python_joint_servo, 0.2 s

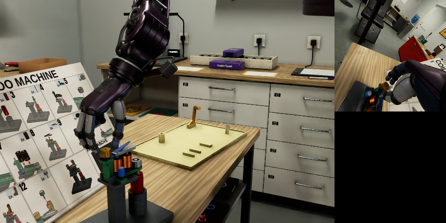R joints 83 12 -119 92 38 -46 81, 503 75 176, 0 -1 -100, 87 50 -1, 23, tips 12 21 105, 20 58 106, 4 57 104, -8 36 47, -18 35 43. Torso joints 889. Base. Camera 435 683 402, -6 -96 -27, -100 7 0
arm.servo_j([1.451, 0.208, -2.078, 1.603, 0.669, -0.796, 1.410])
arm.gripper.move(0.023)
arm.move_thumb(0.012, 0.021, 0.105)
arm.move_index(0.020, 0.058, 0.106)
arm.move_middle(0.004, 0.057, 0.104)
arm.move_ring(-0.008, 0.036, 0.047)
arm.move_little(-0.018, 0.035, 0.043)
torso.move(0.889)
base.move(0.000, 0.000, 0.000)

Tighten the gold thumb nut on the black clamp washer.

arm.servo_j([1.518, 0.215, -2.184, 1.538, 0.851, -0.448, 1.017])
arm.gripper.move(0.034)
arm.move_thumb(0.013, 0.016, 0.105)
arm.move_index(0.019, 0.062, 0.106)
arm.move_middle(0.005, 0.062, 0.105)
arm.move_ring(-0.008, 0.034, 0.053)
arm.move_little(-0.017, 0.033, 0.048)
torso.move(0.887)
